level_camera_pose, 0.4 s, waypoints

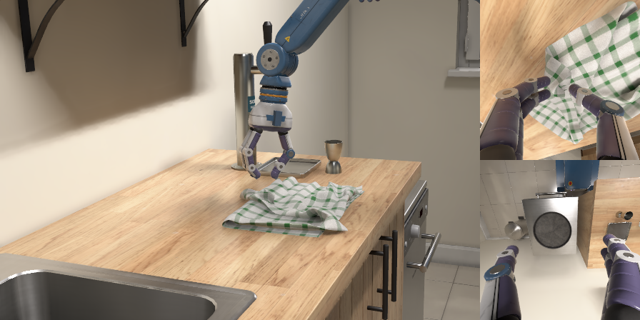R 376 6 1960, 0 100 0, -41 0 -91, 126, tips 0 -75 146, 12 74 147, -12 74 147. L 41 358 1378, -14 99 -10, 94 16 31, 27, tips 0 22 145, 12 -22 146, -12 -22 146. Camera 1340, -1 23 97, 100 4 0
R594502740500600500459500409126t500500500i500500500m500500500 L510589595486599490594516531027t500500500i500500500m500500500

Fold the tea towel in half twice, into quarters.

L510589598480595478568530567030t500502500i500499501m500499501
